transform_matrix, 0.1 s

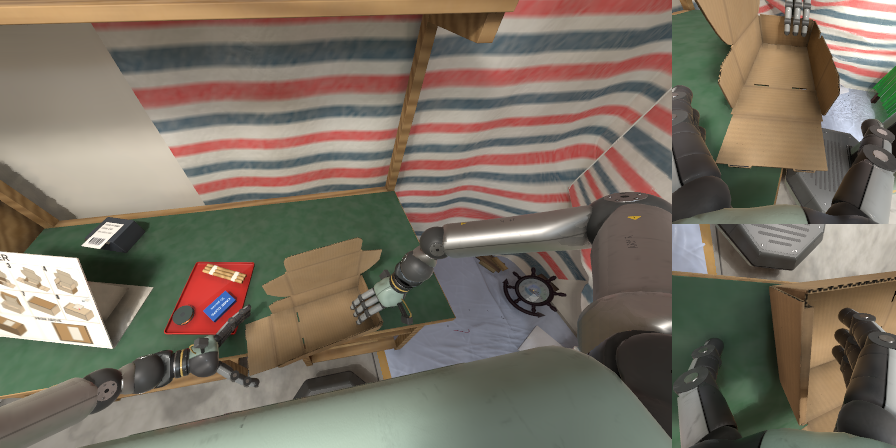R 349 -172 782, -7 36 -93, -16 92 36, 123, tips 0 -77 142, 23 64 147, 0 64 147, -23 64 147. L 309 188 801, 17 -94 -31, -98 -18 0, 126, tips 0 93 134, 23 -94 135, 0 -95 135, -23 -94 135. Base. Head -10 50. Camera 128 -12 1487, 63 -11 -77, -17 -99 0
right matrix: -0.984 -0.165 -0.065 0.349 -0.177 0.917 0.358 -0.172 0.001 0.364 -0.931 0.782; gripper: 0.123; thumb: 0.000 -0.077 0.142; index: 0.023 0.064 0.147; middle: 0.000 0.064 0.147; ring: -0.023 0.064 0.147
left matrix: 0.054 -0.984 0.168 0.309 -0.305 -0.176 -0.936 0.188 0.951 0.000 -0.309 0.801; gripper: 0.126; thumb: 0.000 0.093 0.134; index: 0.023 -0.094 0.135; middle: 0.000 -0.095 0.135; ring: -0.023 -0.094 0.135
base: 0.000 0.000 0.000
head: -0.173 0.873

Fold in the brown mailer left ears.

right matrix: -0.984 -0.162 -0.069 0.349 -0.177 0.912 0.371 -0.172 0.003 0.377 -0.926 0.779; gripper: 0.106; thumb: 0.000 -0.066 0.148
left matrix: 0.055 -0.984 0.168 0.309 -0.305 -0.176 -0.936 0.188 0.951 0.000 -0.310 0.801; thumb: 0.000 0.103 0.125; index: 0.023 -0.102 0.128; middle: 0.000 -0.102 0.128; ring: -0.023 -0.102 0.129
